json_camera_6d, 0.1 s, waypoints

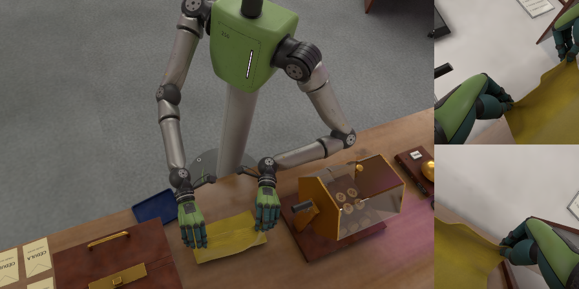R -48 312 989, 18 96 20, 25 15 -96, 0, tips 16 43 124, 23 54 127, 5 48 125, -12 47 122, -28 49 109. L 139 273 1040, -15 99 2, 2 -1 100, 0, tips 12 -47 124, 22 -51 126, 1 -51 126, -13 -46 121, -27 -49 109. Camera 1094, 6 -56 -82
{"right": {"position": [-0.048, 0.312, 0.989], "rotation": [0.951, -0.222, 0.216, 0.253, 0.152, -0.955], "gripper": 0.000, "thumb": [0.016, 0.043, 0.124], "index": [0.023, 0.054, 0.127], "middle": [0.005, 0.048, 0.125], "ring": [-0.012, 0.047, 0.122], "little": [-0.028, 0.049, 0.109]}, "left": {"position": [0.139, 0.273, 1.040], "rotation": [-0.989, -0.146, 0.014, 0.017, -0.014, 1.000], "gripper": 0.000, "thumb": [0.012, -0.047, 0.124], "index": [0.022, -0.051, 0.126], "middle": [0.001, -0.051, 0.126], "ring": [-0.013, -0.046, 0.121], "little": [-0.027, -0.049, 0.109]}}

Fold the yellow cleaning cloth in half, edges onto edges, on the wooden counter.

{"right": {"position": [-0.058, 0.302, 1.011], "rotation": [0.939, -0.246, 0.239, 0.287, 0.180, -0.941], "gripper": 0.000, "thumb": [0.021, 0.085, 0.098], "index": [0.018, 0.024, 0.112], "middle": [0.005, 0.036, 0.118], "ring": [-0.012, 0.048, 0.122], "little": [-0.028, 0.049, 0.109]}, "left": {"position": [0.130, 0.264, 1.061], "rotation": [-0.995, -0.103, -0.014, 0.000, -0.134, 0.991], "gripper": 0.000, "thumb": [0.021, -0.087, 0.098], "index": [0.018, -0.024, 0.112], "middle": [0.005, -0.038, 0.119], "ring": [-0.013, -0.046, 0.121], "little": [-0.027, -0.050, 0.109]}}
